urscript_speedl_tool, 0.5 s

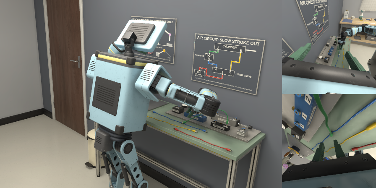R 359 721 1797, -34 85 41, 9 46 -88, 31. L 65 314 2086, 87 32 -38, -47 26 -85, 110. Base. Camera 812, 1 31 95, 100 -2 0

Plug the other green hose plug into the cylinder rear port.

speedl(in_tool([-0.001, -0.003, 0.006, -0.01, -0.02, 0.04]), a=5) # right
rq_move(184) # right
speedl(in_tool([0.000, 0.000, 0.000, 0.00, 0.00, 0.00]), a=5) # left
rq_move(0) # left
set_base([0.000, 0.000, 0.000])
